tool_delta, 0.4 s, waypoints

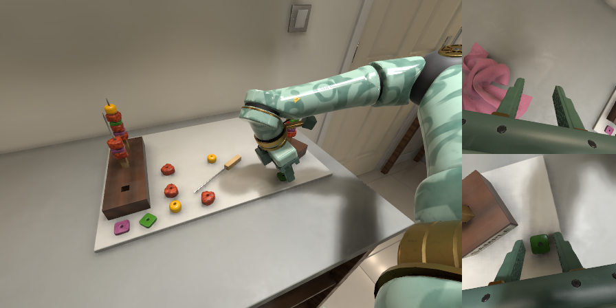R 142 363 385, 40 91 15, 35 0 -94, 44. L -548 151 97, -28 90 32, 74 -1 67, 44. Base. Head -37 39. Camera 401, 0 62 78, 100 0 0

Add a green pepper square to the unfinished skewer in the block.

R497499507500500500500
